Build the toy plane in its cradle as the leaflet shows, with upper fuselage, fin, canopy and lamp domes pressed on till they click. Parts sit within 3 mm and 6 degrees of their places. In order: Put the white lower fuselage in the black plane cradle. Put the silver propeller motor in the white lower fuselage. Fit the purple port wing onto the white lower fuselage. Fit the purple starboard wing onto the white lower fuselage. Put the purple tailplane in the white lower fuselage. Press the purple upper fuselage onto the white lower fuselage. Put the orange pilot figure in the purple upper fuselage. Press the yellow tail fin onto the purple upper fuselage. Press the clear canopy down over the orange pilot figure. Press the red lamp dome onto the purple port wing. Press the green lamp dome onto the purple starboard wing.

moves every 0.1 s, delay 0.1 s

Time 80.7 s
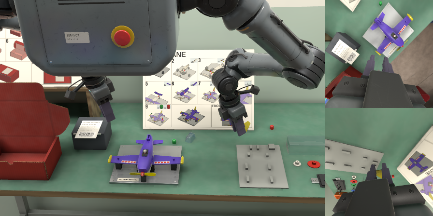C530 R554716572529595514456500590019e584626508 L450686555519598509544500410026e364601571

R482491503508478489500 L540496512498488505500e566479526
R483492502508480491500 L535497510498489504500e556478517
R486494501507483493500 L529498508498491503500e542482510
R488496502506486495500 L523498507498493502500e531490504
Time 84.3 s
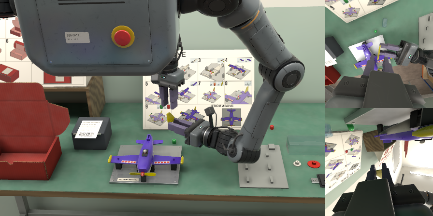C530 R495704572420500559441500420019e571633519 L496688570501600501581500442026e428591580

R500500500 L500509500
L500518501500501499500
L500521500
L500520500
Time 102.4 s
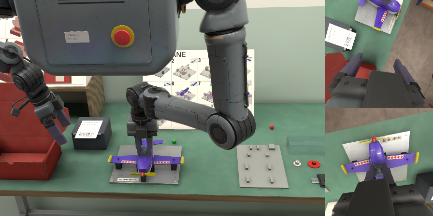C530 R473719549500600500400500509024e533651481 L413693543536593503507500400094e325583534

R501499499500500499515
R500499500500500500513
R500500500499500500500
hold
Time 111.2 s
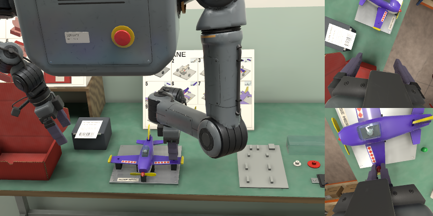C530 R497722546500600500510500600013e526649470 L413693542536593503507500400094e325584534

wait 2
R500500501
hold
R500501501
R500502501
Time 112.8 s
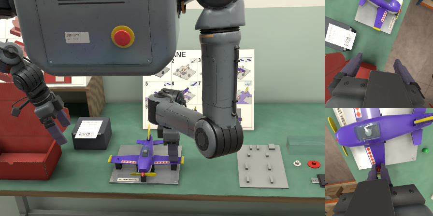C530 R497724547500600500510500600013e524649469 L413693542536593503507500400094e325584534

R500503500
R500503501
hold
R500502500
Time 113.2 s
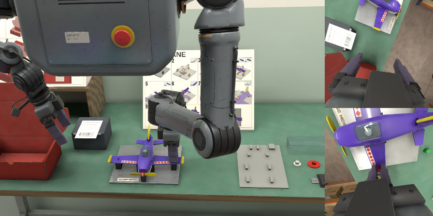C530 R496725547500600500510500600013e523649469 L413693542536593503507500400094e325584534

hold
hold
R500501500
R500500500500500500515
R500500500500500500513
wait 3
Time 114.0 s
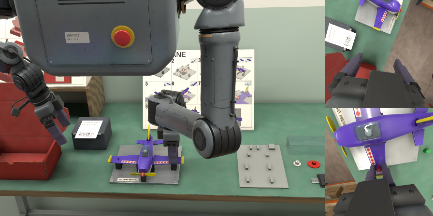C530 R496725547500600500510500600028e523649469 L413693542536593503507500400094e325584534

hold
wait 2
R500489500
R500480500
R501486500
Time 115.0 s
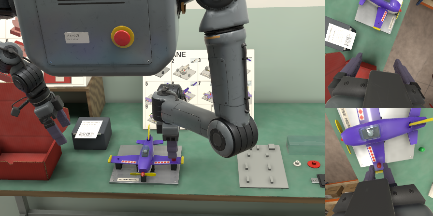C530 R496719547500600500510500600026e533649470 L413693542536593503507500400094e325584534

hold
Re505498495
hold
R501500500500500500504
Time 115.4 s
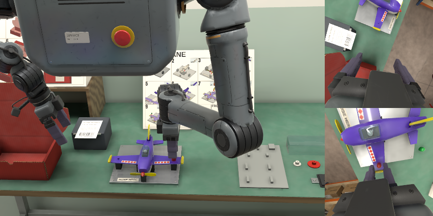C530 R496719547500600500510500600026e536648468 L413693542536593503507500400094e325584534

R500495504500504500500
R500488511500511500500e500501504
R502487524500518500500e494504513
R504491536500525500500e485507526
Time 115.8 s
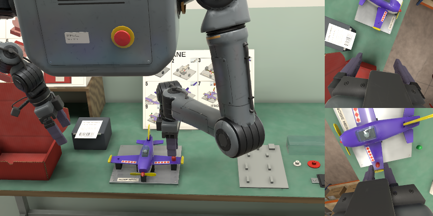C530 R496717549500600500517500599030e536649469 L413693542536593503507500400094e325584534

R502498545500530501500e480508536
R501504548500532500500e479507541
R502510548500532500500e479504542
R503515547501531500500e477501542
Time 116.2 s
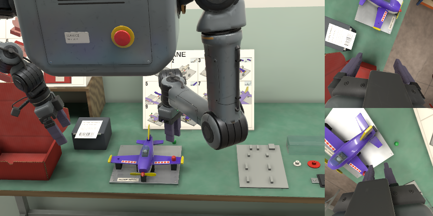C530 R497716567500600499558501582030e528652484 L413693542536593503508500400094e325584534

R502522539501530500500
R501527529500527500500
R501522516500518499500
R501510506501508499500
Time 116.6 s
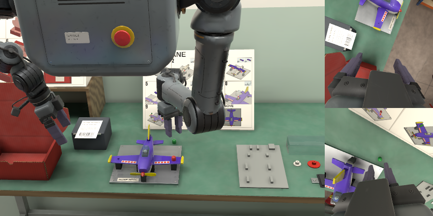C530 R497725585499600499588501547030e516651500 L413693543536593503508500400094e325584534

R501502500
hold
R500500500500499500495
R500503499
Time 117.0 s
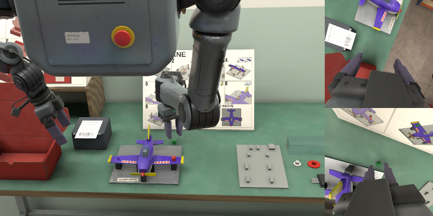C530 R498728586500600500591500541030e515651502 L413693542536593503507500400094e325584534

R500506498
R499509498500500500505
R499510499
R500510500
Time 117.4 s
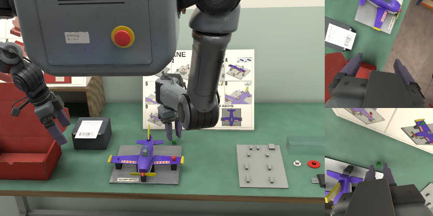C530 R497730586500600500591500541025e514651502 L413693542536593503507500400094e325584534

R500510500
R500508500
R500505500
R500503500
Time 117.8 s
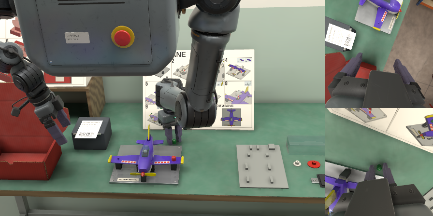C530 R497734586500600500591500542025e513650503 L413693542536593503508500400094e325584534

hold
hold
R500500500500500500474
hold
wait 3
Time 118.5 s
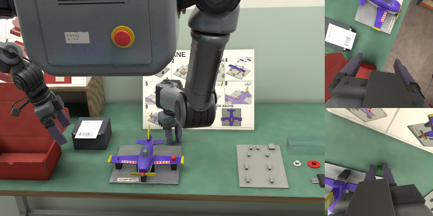C530 R497735586500600500591500541025e512650503 L413693542536593503507500400094e325584534

hold
hold
hold
R500485500
R500471500
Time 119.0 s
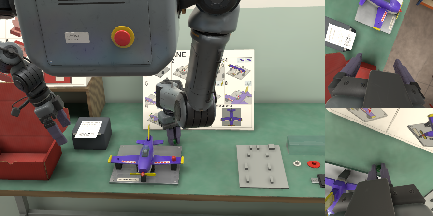C530 R497735586500600500591500541014e512650503 L413693542536593503507500400094e325584534

R500470499500497500500
R498472498499494500500
R492466495499491500500
R485460490500488500500
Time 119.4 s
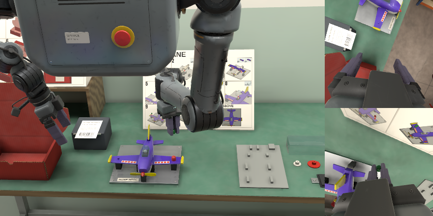C530 R497722585500600500589500546014e518651500 L413693542536593503507500400094e325584534

R478462483500486500500
R471467479499486500500
R465474475499486500500
R461481473499486501500
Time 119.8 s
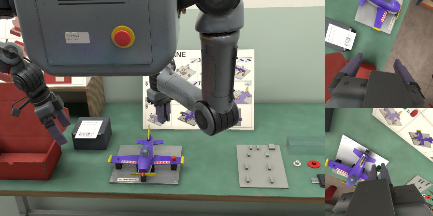C530 R488706578500600500578499563014e526652499 L413693542536593503507500400094e325584534

R459489471499486501500
R458496471500486500500
R458505471500486500500
R458513472500486501500
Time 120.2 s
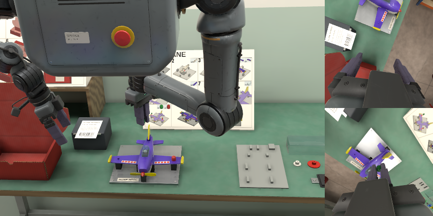C530 R470700565501600500563500578014e528652498 L413693542536593503507500400094e325584534

R462522474500486501500
R468531478500486500500
R478536485500487500500
R488536492500489501500
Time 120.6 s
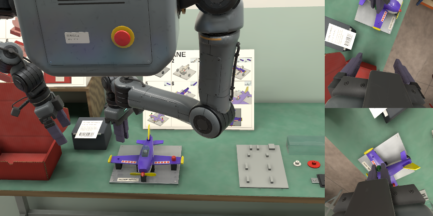C530 R454710553501600500544500590014e522652496 L413693542536593503507500400094e325584534

R496526496500494501500
R500514498
R500506501
R500503501
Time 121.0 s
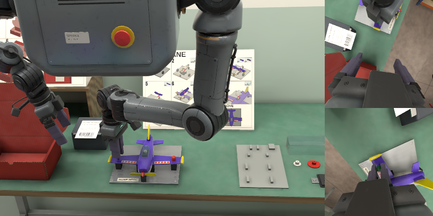C530 R451721551500600500535500594014e518652494 L413693542536593503507500400094e325584534

hold
hold
hold
R501501500
hold
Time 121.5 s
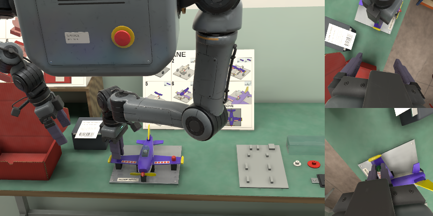C530 R451722551500600500535500594014e518652494 L413693542536593503507500400094e325584534

R500502500
R500502500
R500502500
R500503499
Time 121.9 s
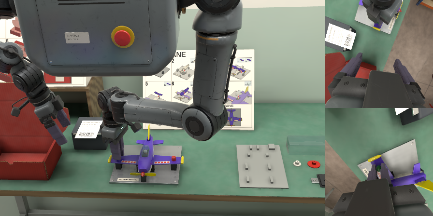C530 R451723551500600500535500594014e518652494 L413693542536593503508500400094e325584534

hold
R500502500
hold
hold
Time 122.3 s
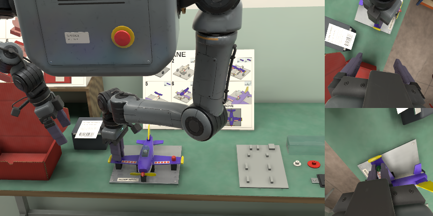C530 R451724551500600500535500594014e518652493 L413693542536593503508500400094e325584534

hold
R500501500
R500503500
R500504500
R500503499
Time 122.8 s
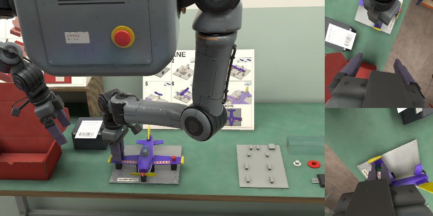C530 R451725551500600500535500594014e517652493 L413693542536593503507500400094e325584534

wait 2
R500501499
R500500500499500500514
R501500500499500500513
R500500500500500500500
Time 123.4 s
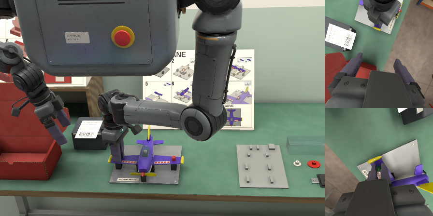C530 R451725551500600500535500594014e517652493 L413693542536593503507500400094e325584534

hold
hold
hold
hold
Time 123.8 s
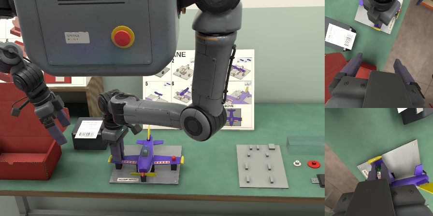C530 R451725551500600500535500594014e517652493 L413693542536593503507500400094e325584534

hold
hold
hold
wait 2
R500485500
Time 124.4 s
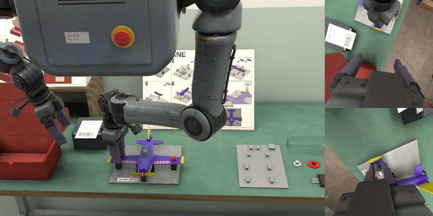C530 R451725551500600500535500594027e517652493 L413693542536593503507500400094e325584534

R500473500
R500481500
R500494500
hold
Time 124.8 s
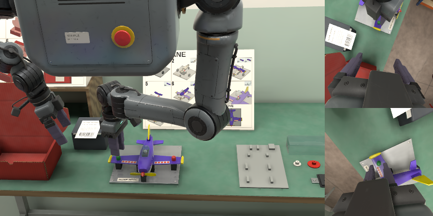C530 R451717551500600500535500594027e519652494 L413693543536593503507500400094e325584534

Re505500501
hold
hold
Re499499504
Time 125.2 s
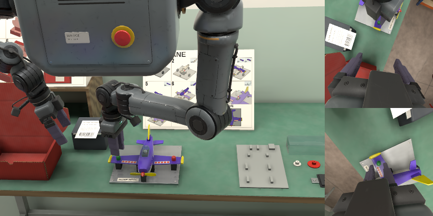C530 R451717551500600500535500594027e521652495 L413693543536593503507500400094e325584534

hold
Re497500507
hold
Re496499509
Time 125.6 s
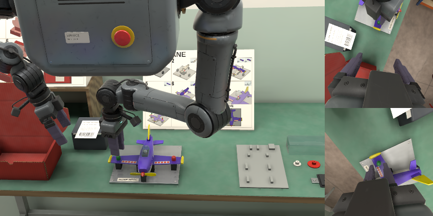C530 R451717551500600500535500594027e520652497 L413693542536593503507500400094e325584534

Re494498512
Re494498512
Re495498512
Re495497514
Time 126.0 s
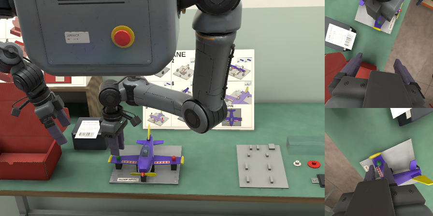C530 R451717551500600500535500594027e518651501 L413693543536593503508500400094e325584534

Re496497517
Re497496519
Re498495521
Re501494525
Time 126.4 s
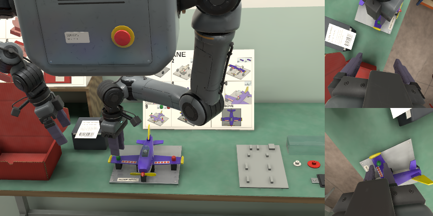C530 R451717551500600500535500594027e517650509 L413693542536593503507500400094e325584534

Re504492528
Re506490530
R500500500e508488532
R499499500500500500540e508486534
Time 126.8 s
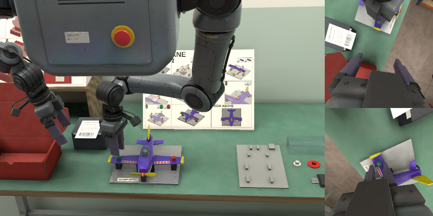C530 R451717551500600500535500594027e519646521 L413693542536593503508500400094e325584534

R495493501500500501540e509474549
R499489500499500500540e507466555
R504487501499500499540e504475537
R502486499499500500540e501482523
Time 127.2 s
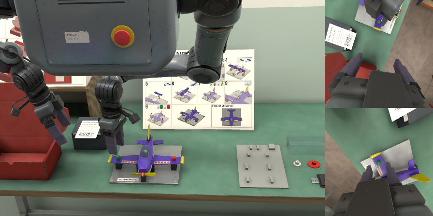C530 R450714551500600501535499594048e522636541 L413693543536593503508500400094e325583534

R499486498499500500539e500481522
R498484501e498478523
R499475501e497469530
R500466500e497459535
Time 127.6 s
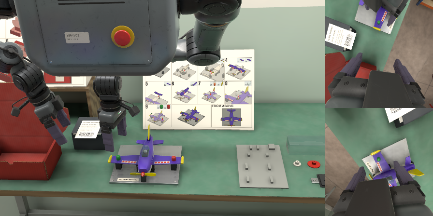C530 R450707551500600500535500594091e522627551 L413693543536593503508500400094e325584534

R501467500e496461529
R500474499e497470520
R500485499e498483510
R500495500e499494503
